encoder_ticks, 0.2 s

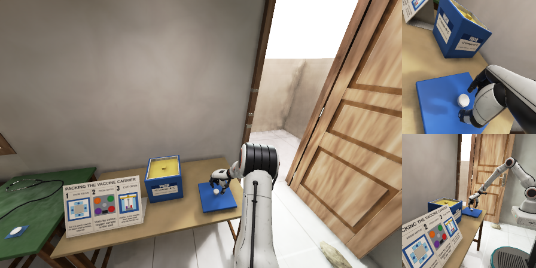R joints 30 39 102 52 42 -122, 636 -184 90, 0 0 -100, 87 50 0, 36, tips 21 27 177, 21 107 179, 9 62 106, -14 57 94, -30 55 84. Torso joints 525. Base. Camera 29 128 900, 84 -26 -47, -30 -96 0
2387,2490,3209,2641,2521,660,36,21,27,177,21,107,179,9,62,106,-14,57,94,-30,55,84,525,0,0,2048

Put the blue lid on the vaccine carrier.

2382,2510,3198,2656,2513,651,36,21,28,177,21,104,178,9,62,105,-14,57,94,-31,55,84,525,0,0,2048
